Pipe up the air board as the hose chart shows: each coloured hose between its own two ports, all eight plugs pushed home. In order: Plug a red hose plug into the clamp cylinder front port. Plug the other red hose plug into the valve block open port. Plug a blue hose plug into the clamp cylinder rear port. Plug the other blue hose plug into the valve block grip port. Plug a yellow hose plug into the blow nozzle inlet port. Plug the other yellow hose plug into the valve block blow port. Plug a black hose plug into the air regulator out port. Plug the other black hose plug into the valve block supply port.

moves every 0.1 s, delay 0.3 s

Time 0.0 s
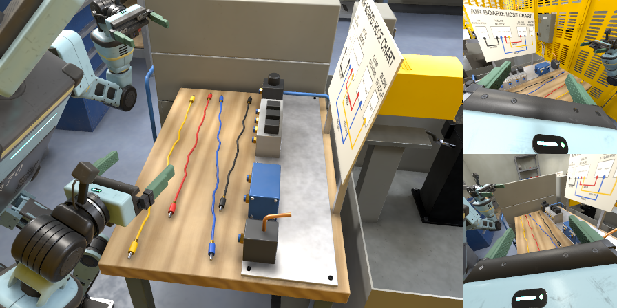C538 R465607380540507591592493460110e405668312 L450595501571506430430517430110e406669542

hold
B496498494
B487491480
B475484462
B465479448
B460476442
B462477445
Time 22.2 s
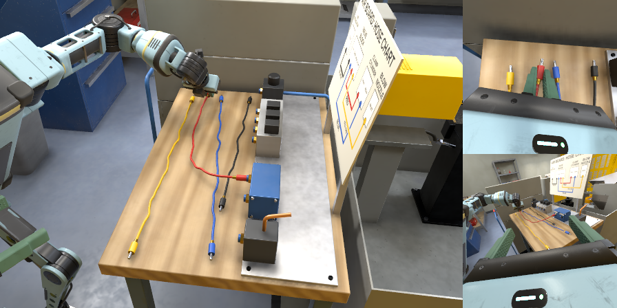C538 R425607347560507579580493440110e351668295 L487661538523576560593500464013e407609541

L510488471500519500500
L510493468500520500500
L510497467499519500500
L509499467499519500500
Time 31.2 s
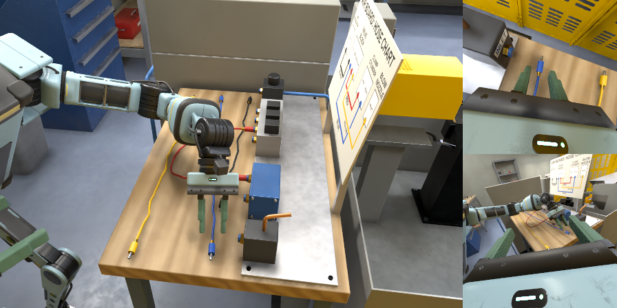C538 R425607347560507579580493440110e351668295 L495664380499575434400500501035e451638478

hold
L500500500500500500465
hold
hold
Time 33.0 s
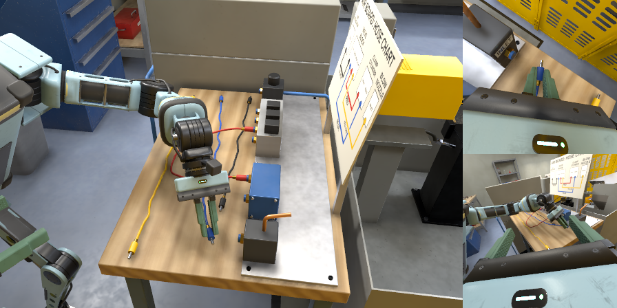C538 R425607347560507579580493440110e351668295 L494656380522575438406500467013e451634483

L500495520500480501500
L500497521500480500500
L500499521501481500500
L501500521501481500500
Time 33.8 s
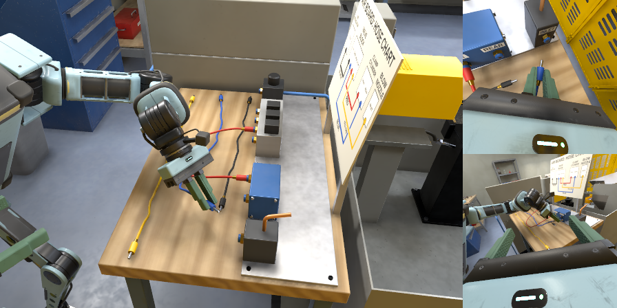C538 R425607347560507579580493440110e351668295 L494651396553575460439500421013e450632491

L509509516501480500500
L512512511500481500500
L515512508500484500500
L516511505500487500500
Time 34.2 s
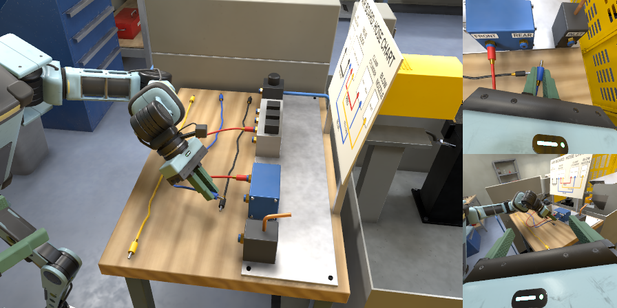C538 R425607347560507579580493440110e351668295 L496653405562575477465500406013e450633491

L513506502500492500500
L508502500
L503500500
hold
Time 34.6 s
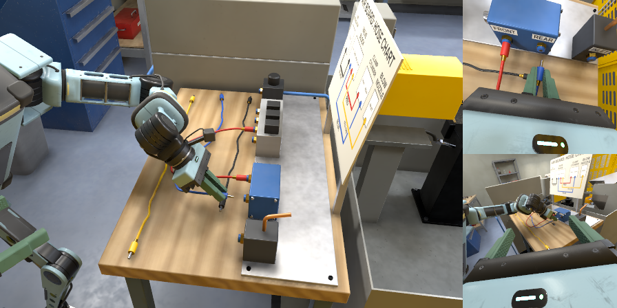C538 R425607347561507579580493440110e351668295 L502658408566575491487500401013e450635486

hold
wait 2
L504500500
L507500500500499500500
L508500499
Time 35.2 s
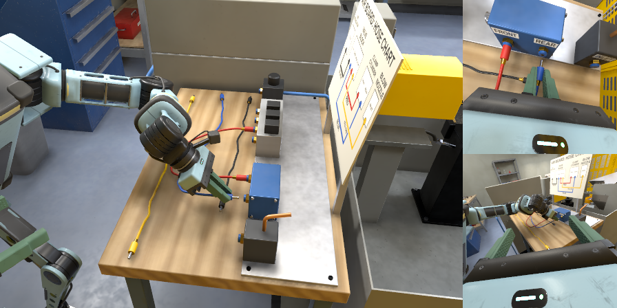C538 R425607347560507579580493440110e351668295 L504658408566575492487500401013e450635486

L508500499
L509500499500500499500
L511500498500500498500
L515500498
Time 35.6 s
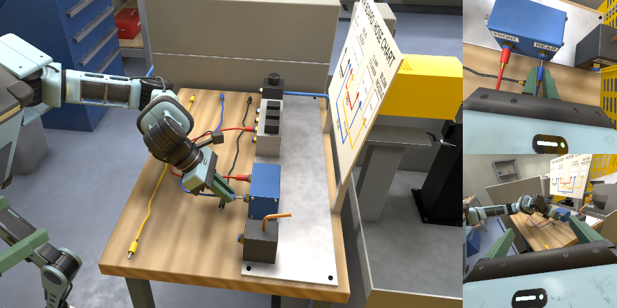C538 R425607347560507579580493440110e351668295 L507658408566575492488500401013e451635485

L516500498499500498500
L514500499
L510500499500500499500
L510500499500500499500
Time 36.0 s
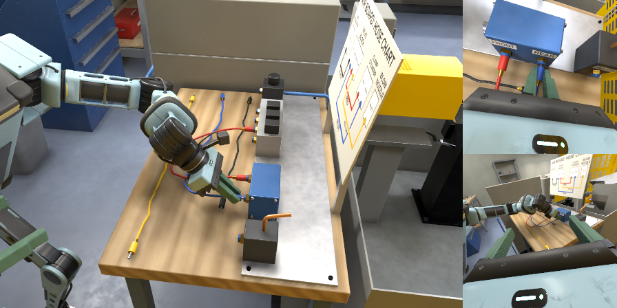C538 R425607348560507579580493440110e351668295 L510658408566575493489501401013e451635483

L509500499499500499500
L504500500499500499500
L499500501
L498500500
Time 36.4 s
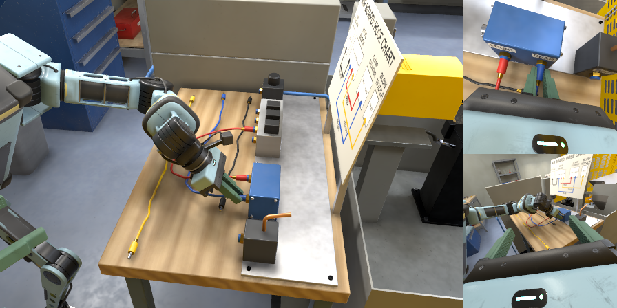C538 R425607348560507579580493440110e351668295 L511658407565575493488501401013e451635483

L498500500500500500500
hold
hold
L498500500500500501522
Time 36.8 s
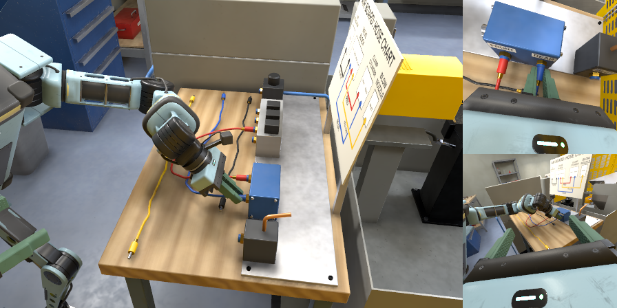C538 R425607347560507579580493440110e351668295 L511658407566575492488500401013e451635484

hold
L499499500500500500500
hold
L499498501
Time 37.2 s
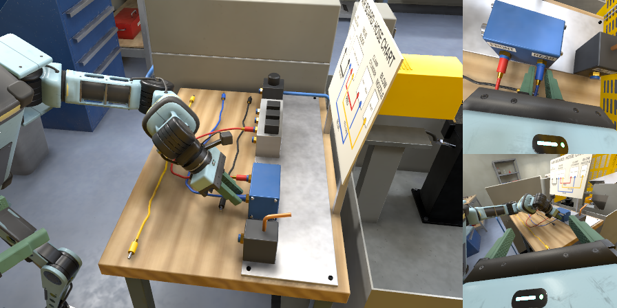C538 R425607347560507579580493440110e351668295 L510658408566575492488500401035e451635484

L493489504500498500500e501492503
L488479509500496500500
L487477523500490500500
L489481537500484500500
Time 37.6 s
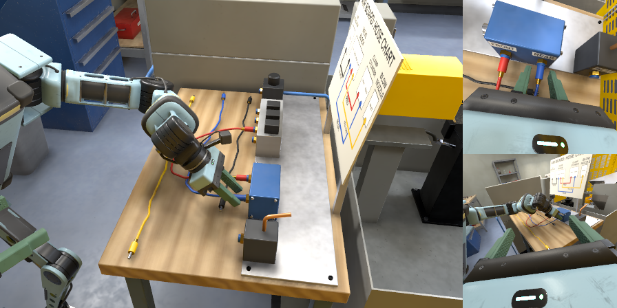C538 R425607347560507579580493440110e351668295 L509656408566575493489500401035e451634484

L493487546500482500500
L496494549501481501500e494487526
L498499551501481501500e493484527
L499499551500481500500e491482529
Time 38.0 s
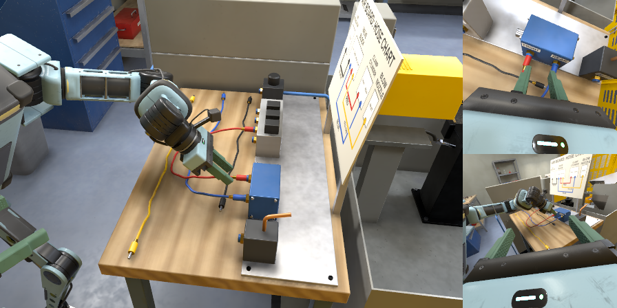C538 R425607347560507579580493440110e351668295 L504648422566575506509499400035e450630491

L498501551500481500500
L498499551501481500500
L498500550501481501500
L498500550500481501500
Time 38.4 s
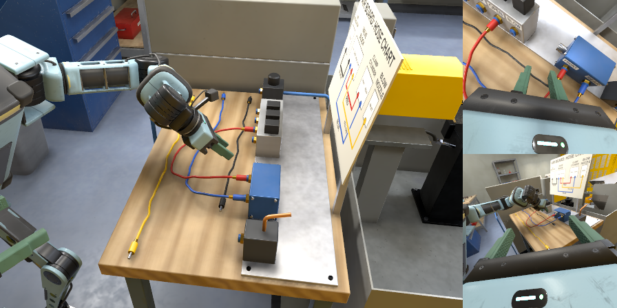C538 R425607347560507579580493440110e351668295 L503647444562575524537500407035e446624503

L498500550500481500500
L498500550500481500500
L498500549500481500500
L497500549501481500500
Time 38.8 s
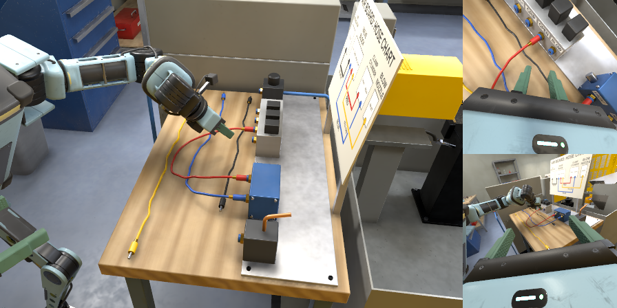C538 R425607347560507579580493440110e351668295 L502647466552575540561500421035e441623512

L497500549501481500500e488493516
L497502549500481500500
L497503549500481500500
L497505548500481500500
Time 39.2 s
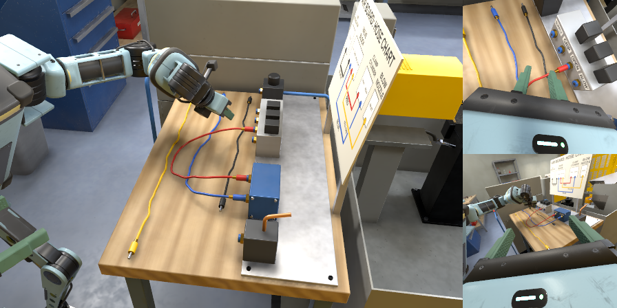C538 R425607347560507579580493440110e351668295 L501648488538575554581500441035e436621520

L497508547500482500500
L496510547501482500500
L496511547501481500500
L497511545500482500500
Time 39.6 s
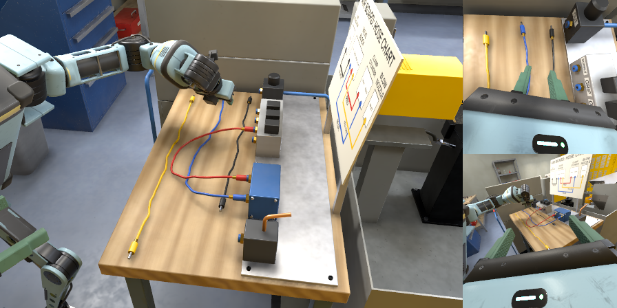C538 R425607347560507579580493440110e351668295 L500650509522575562594500467035e430620525

L497510537500485500500
L497508528500488500500
L499504515
L500501505501498500500
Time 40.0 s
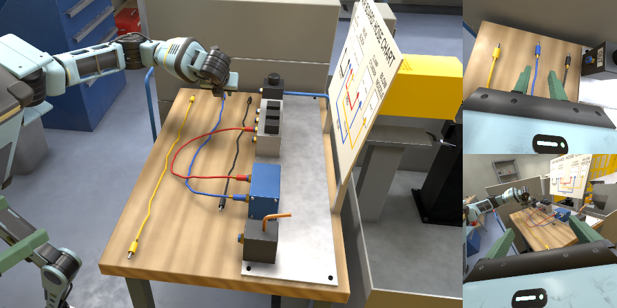C538 R425607347560507579580493440110e351668295 L498655528505575566600501492035e428620528

L500500500
hold
hold
L501509510
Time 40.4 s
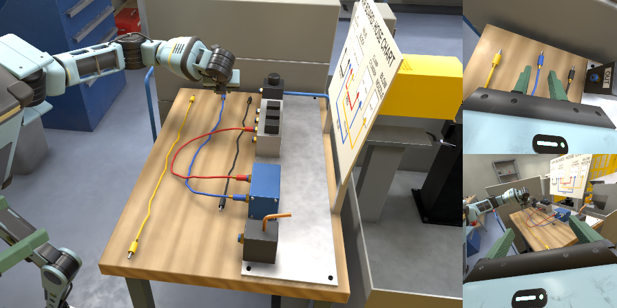C538 R425607347560507579580493440110e351668295 L498656532501575566600501498035e428621528

L502518519499501499500
L502526524
L501529524
L500522516
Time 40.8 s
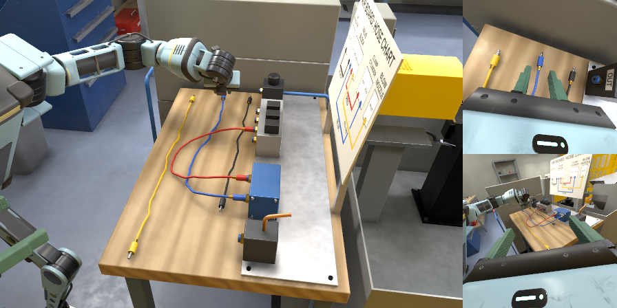C538 R425607347560507579580493440110e351668295 L498660535501575566600500498035e426621529

L500512507
L500504502
hold
hold
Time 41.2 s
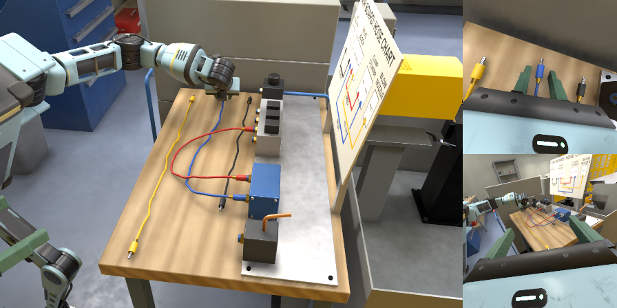C538 R425607347560507579580493440110e351668295 L499669543502575566600500498035e424622531

L500500500500501500465
hold
L500500500500500500500
hold
hold
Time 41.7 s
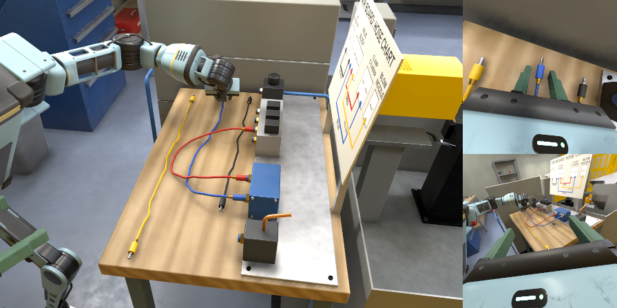C538 R425607347560507579580493440110e351668295 L499669543502575566600500497025e424622531

hold
L501496500500501500500
L501487499500504500500
L502480497500509500500
L503478495500514500500
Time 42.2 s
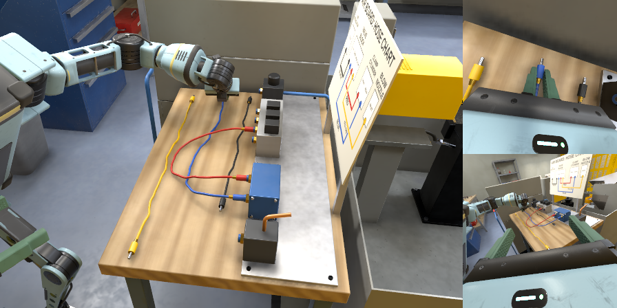C538 R425607347560507579580493440110e351668295 L499669543502575566600500497013e424622531

L504479493500517500500
L505480491500518500500
L505482487500518500500
L504485483500519500500
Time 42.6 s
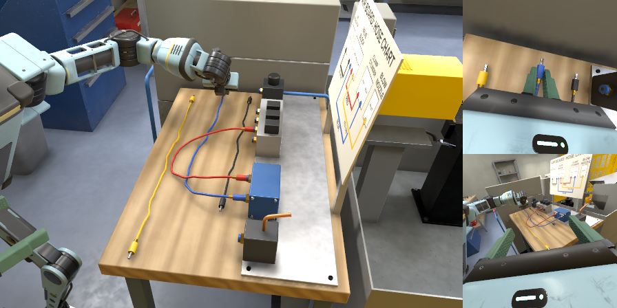C538 R425607347560507579580493440110e351668295 L500661541513575565598500481013e420618534

L503489481500519500500
L503492478500518500500
L504495477500518500500
L503497476499518500500
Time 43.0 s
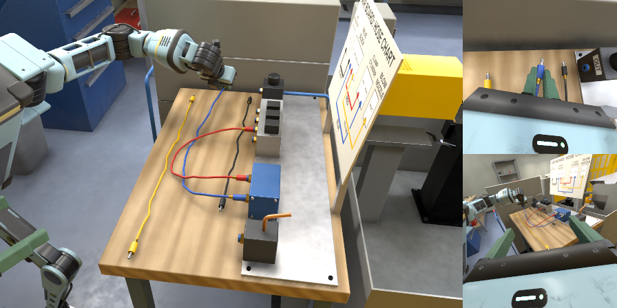C538 R425607347560507579580493440110e351668295 L502654535530575559589500454013e415615537

L502499476499519500500
L502499475500519500500
L502500476500518500500
L502501475500518500500
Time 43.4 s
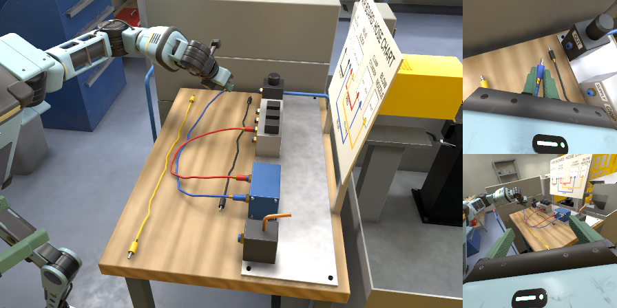C538 R425607347560507579580493440110e351668295 L503651525545575548573499432013e412613539

L502501475500519500500
L502500475500519500500
L502501475499518500500
L503502475499518501500
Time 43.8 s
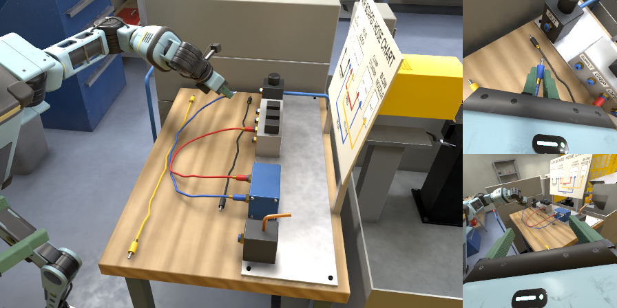C538 R425607347560507579580493440110e351668295 L504652514557575534552500414013e409612540

L504503475500519501500
L505505476500519500500
L507508478500518500500
L510510482500518500500
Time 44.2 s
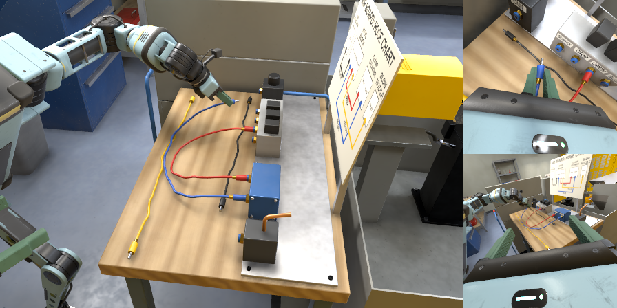C538 R425607347560507579580493440110e351668295 L505652503564575517526500403013e409611541

L513511485499517500500
L516511488499514500500
L514508491500509500500
L509504495500504500500
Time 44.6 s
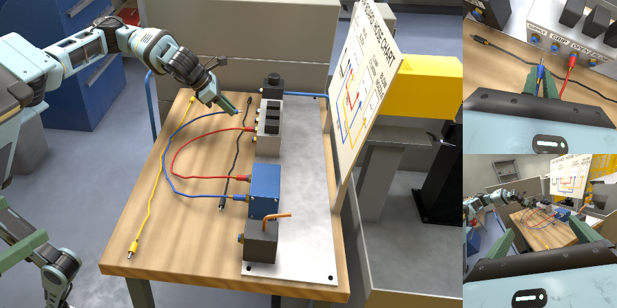C538 R425607347560507579580493440110e351668295 L509656494566575499499500400013e410613540

L505500499
hold
hold
hold
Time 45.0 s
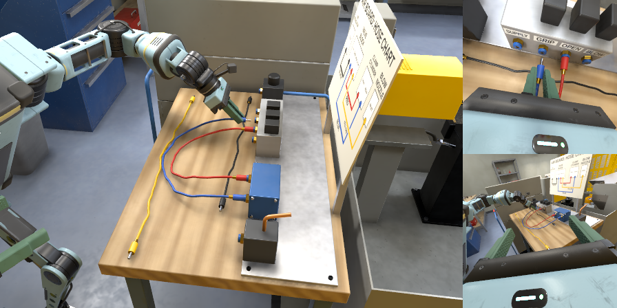C538 R425607347560507579580493440110e351668295 L514658491565575491487500401013e414615538

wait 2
L502500501500500499500
L504499501
L506500500
L507500499
L509500499500500499500
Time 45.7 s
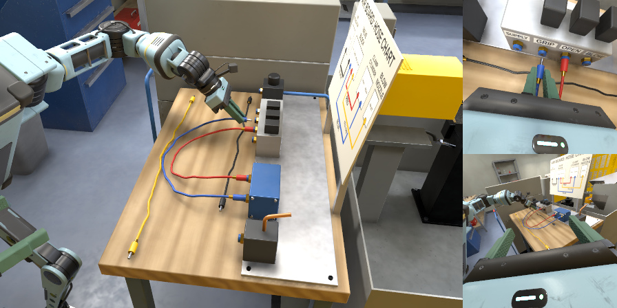C538 R425607347560507579580493440110e351668295 L515658492566575492487500401013e414615538

L511500499500500498500
L514500499500500498500
L516500498500500497500
L513500499500500498500
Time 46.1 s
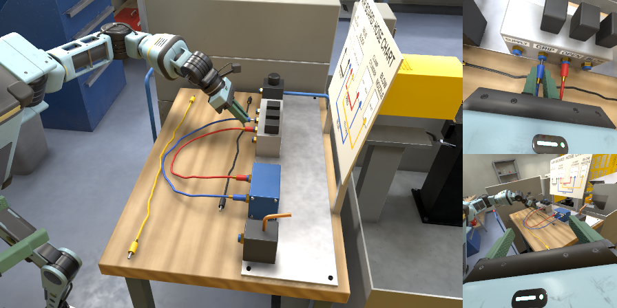C538 R425607347560507579580493440110e351668295 L518658491566574491487500401013e416616537

L511500499
L509499499499500499500
L508499500499500499500
L503499500500500499500
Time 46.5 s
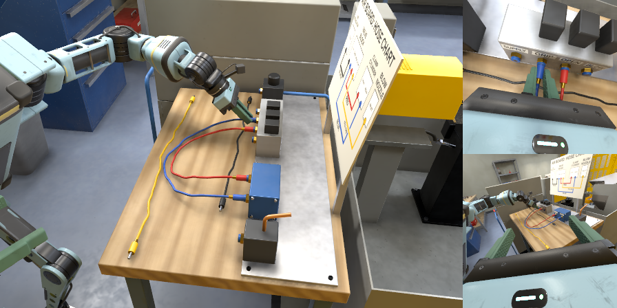C538 R425607348560507579580493440110e351668295 L520658491566574492487500401013e418618535

L498499501
L497499500500500499500
hold
hold
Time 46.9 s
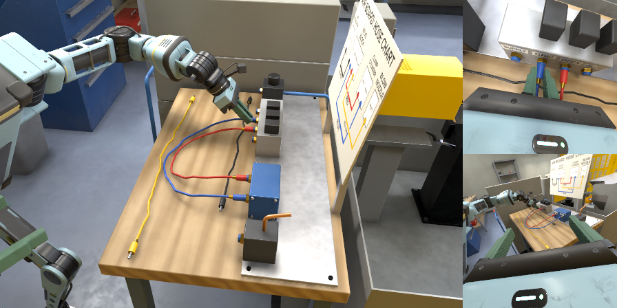C538 R425607347560507579580493440110e351668295 L520658491565575491487500401013e418618535

L498499500500500500522
hold
hold
hold
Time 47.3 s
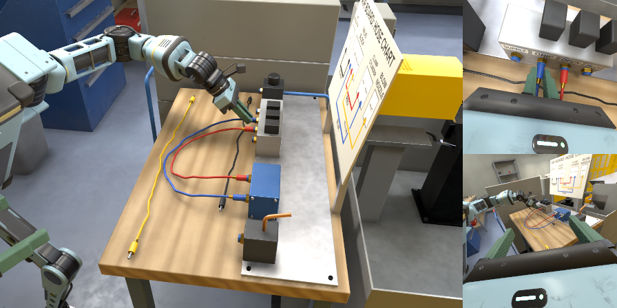C538 R425607347561507579580493440110e351668295 L520658491566575492487500401020e418617536

L496495499500501500500
L488484497500502500500
L480476489500507500500
L473477476500514501500
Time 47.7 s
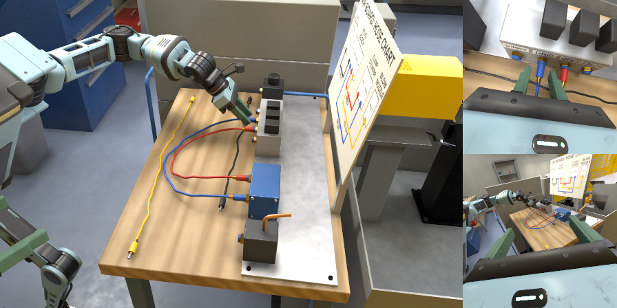C538 R425607347560507579580493440110e351668295 L519657491566575491487500401035e417617536

L471483465500518501500
L472491458500519501500
L473497454500519500500
L473500453499519501500
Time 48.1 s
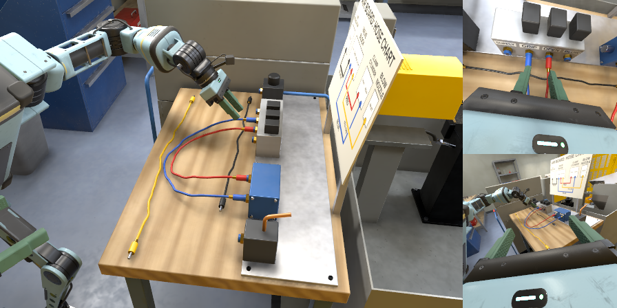C538 R425607347560507579580493440110e351668295 L508648482563575480469500405035e412613539

L473500454499520501500
L473500454500520500500
L474501453500519500500
L474500454500519501500
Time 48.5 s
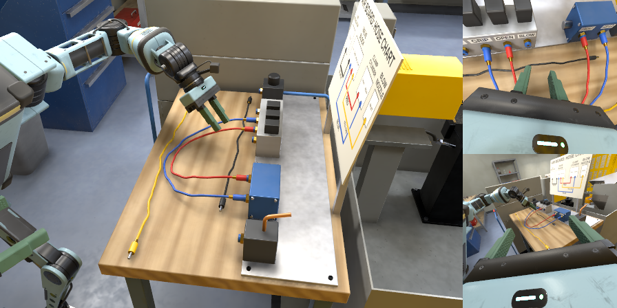C538 R425607347560507579580493440110e351668295 L498647464556575465447500415035e413613539

L473500455500519501500
L473500455500519501500e520509485
L473500455500519500500e522508482
L473501455500520500500e522510481
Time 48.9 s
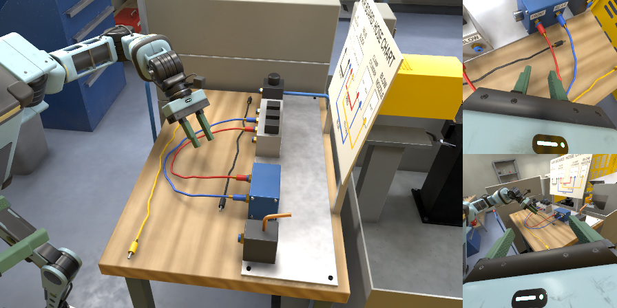C538 R425607347560507579580493440110e351668295 L485647442542575449422500437035e421618534

L472503455500520500500e524512476
L473503456500519500500
L473506456500519501500
L473508456500519501500
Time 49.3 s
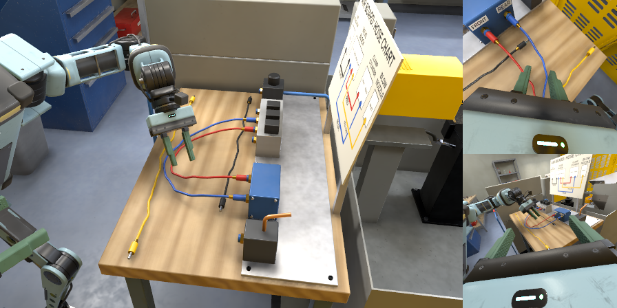C538 R425607347561507579580493440110e351668295 L473648422525576440407501462035e431623525

L473511457500519500500
L473512458500519500500
L476512463500517500500e517510467
L480510470500514500500
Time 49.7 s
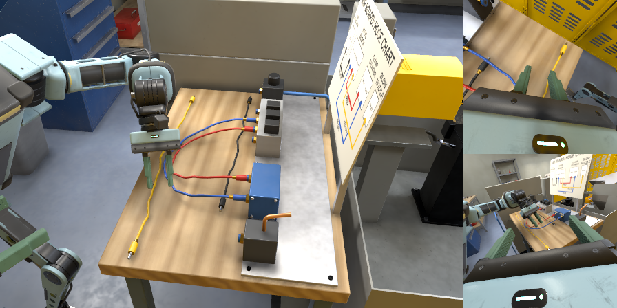C538 R425607347560507579580493440110e351668295 L461651403507576436400500490035e441629511

L487506480500509500500
L494503491500504500500
hold
hold
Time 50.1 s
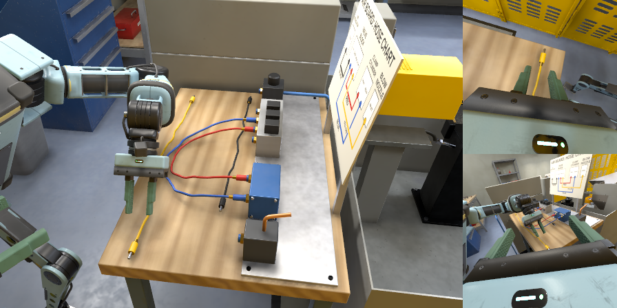C538 R425607347560507579580493440110e351668295 L453656389493577436401500511035e447633499

hold
hold
L499508490
L498518480500501501500
L497527475
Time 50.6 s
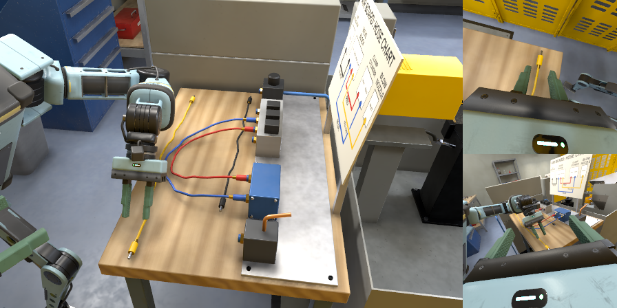C538 R425607347560507579580493440110e351668295 L453656389493577436401500512035e447633498

L498529477
L498521485
L498512493
L500504498
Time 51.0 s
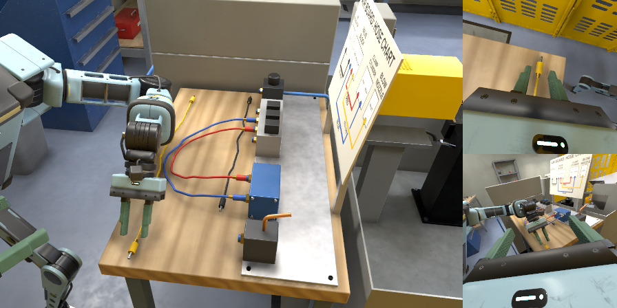C538 R425607347560507579580493440110e351668295 L452666380491577436401499513035e448639490

L500501499
hold
L500500500500500500465
hold
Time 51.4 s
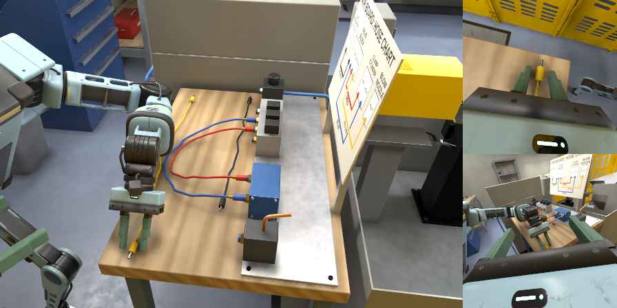C538 R425607347560507579580493440110e351668295 L451669378491577436401500513035e448641489

hold
hold
hold
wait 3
L501495500500499500500
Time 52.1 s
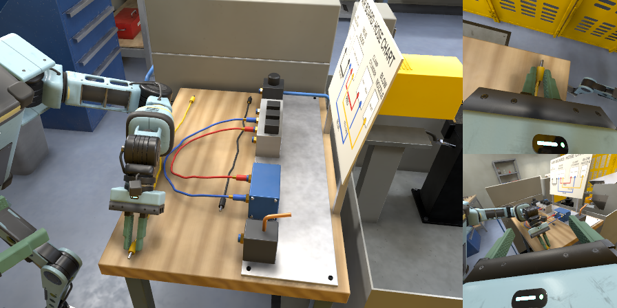C538 R425607347560507579580493440110e351668295 L451669378491577436401500513013e448641489

L502487500500496500500
L504480499500491500500
L507479499500486500500
L509480499500483500500
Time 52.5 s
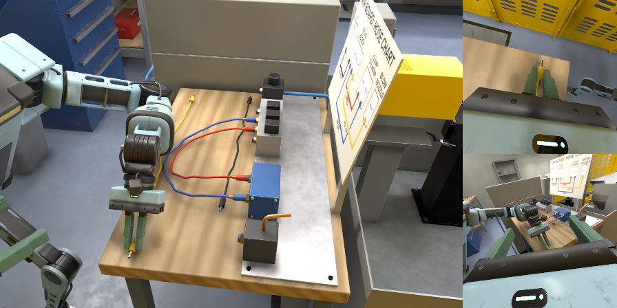C538 R425607347560507579580493440110e351668295 L452667378493577436401499510013e448640488

L510481500500481500500
L513482500500481500500
L517485499500481500500e504490493
L520488499500481499500e504490491
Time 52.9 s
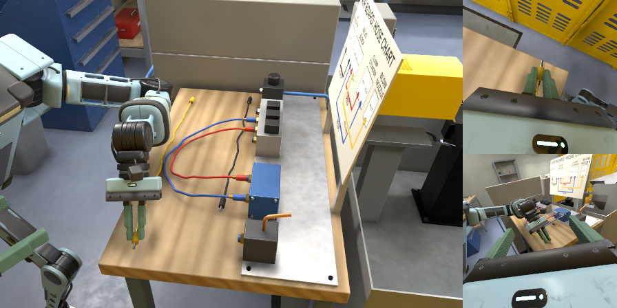C538 R425607347560507579580493440110e351668295 L455659377506576436401499490013e450637488

L522492500500481499500
L522495500501481500500
L523497500501481500500
L524498500500481500500
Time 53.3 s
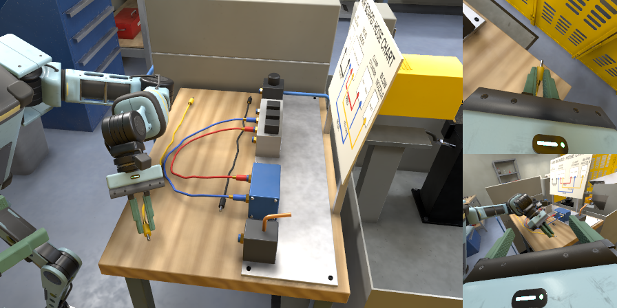C538 R425607347560507579580493440110e351668295 L463652377527576441409500459013e452633484

L524499501500481500500
L523500501500481500500
L523501500500481500500
L523502500500481499500
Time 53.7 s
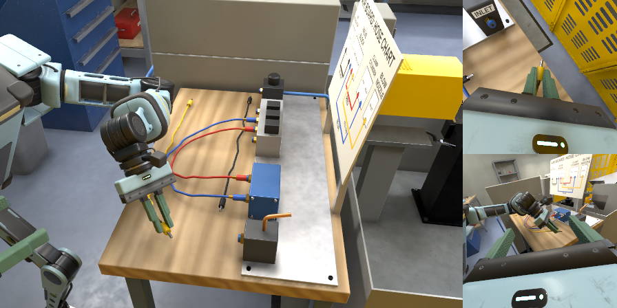C538 R425607347560507579580493440110e351668295 L474651378542577451424499435013e453632478

L522503501500481499500
L522504501500481500500
L522505501501481500500
L521507501501481500500e501497482
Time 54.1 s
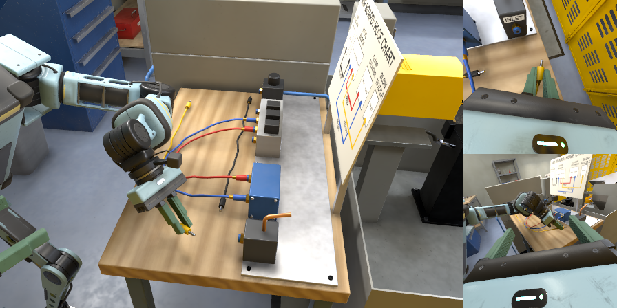C538 R425607347560507579580493440110e351668295 L484652378554576465446499416013e453633471

L519510501500481500500
L519511501500482500500
L520510501500485500500
L517507500500489499500
